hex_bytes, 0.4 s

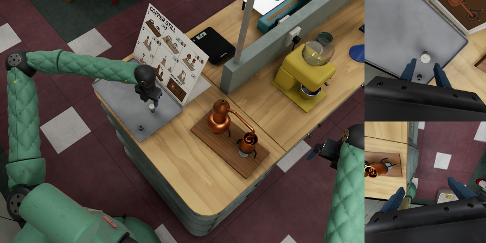R 465 950 310, 0 100 0, 88 0 -47, 110. L -161 1196 695, 0 100 0, 88 0 -47, 45. Camera 1291, -1 90 44, 100 1 0

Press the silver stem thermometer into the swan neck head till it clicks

8017FC7FF8008007FF0008027EE8378008007FF962
